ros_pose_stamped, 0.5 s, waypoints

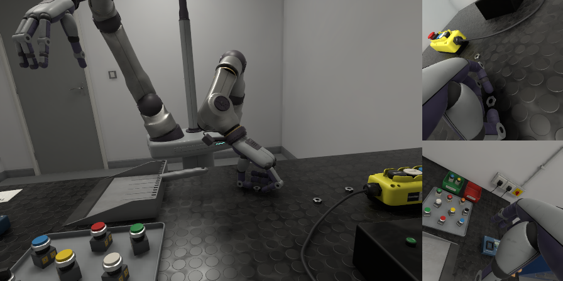R 514 -430 1154, 0 0 -100, 85 -53 0, 106, tips 16 -12 136, 28 115 137, 5 116 138, -18 116 134. L 659 -14 791, 0 0 -100, -76 -65 -1, 10, tips 17 -28 113, 25 -73 114, 5 -36 98, -11 -30 88. Camera 1174 -301 1112, -91 30 -28, 33 94 -7
right_pose: {position: {x: 0.5142, y: -0.4304, z: 1.1540}, orientation: {x: 0.874, y: 0.485, z: 0.001, w: 0.001}}
right_gripper: {position: 0.1056}
right_thumb: {thumb_x: 0.0164, thumb_y: -0.0121, thumb_z: 0.1357}
right_index: {index_x: 0.0284, index_y: 0.1147, index_z: 0.1373}
right_middle: {middle_x: 0.0055, middle_y: 0.1156, middle_z: 0.1378}
right_ring: {ring_x: -0.0176, ring_y: 0.1158, ring_z: 0.1339}
left_pose: {position: {x: 0.6595, y: -0.0143, z: 0.7914}, orientation: {x: -0.908, y: 0.418, z: 0.000, w: 0.003}}
left_gripper: {position: 0.0100}
left_thumb: {thumb_x: 0.0171, thumb_y: -0.0284, thumb_z: 0.1130}
left_index: {index_x: 0.0252, index_y: -0.0735, index_z: 0.1135}
left_middle: {middle_x: 0.0055, middle_y: -0.0364, middle_z: 0.0982}
left_ring: {ring_x: -0.0109, ring_y: -0.0304, ring_z: 0.0882}

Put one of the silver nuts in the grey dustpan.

right_pose: {position: {x: 0.5141, y: -0.4304, z: 1.1542}, orientation: {x: 0.872, y: 0.490, z: 0.000, w: 0.003}}
left_pose: {position: {x: 0.6588, y: -0.0145, z: 0.7891}, orientation: {x: -0.908, y: 0.418, z: 0.000, w: 0.002}}
left_gripper: {position: 0.0032}
left_thumb: {thumb_x: 0.0171, thumb_y: -0.0336, thumb_z: 0.1127}
left_index: {index_x: 0.0242, index_y: -0.0697, index_z: 0.1144}
left_middle: {middle_x: 0.0055, middle_y: -0.0364, middle_z: 0.0981}
left_ring: {ring_x: -0.0109, ring_y: -0.0305, ring_z: 0.0877}
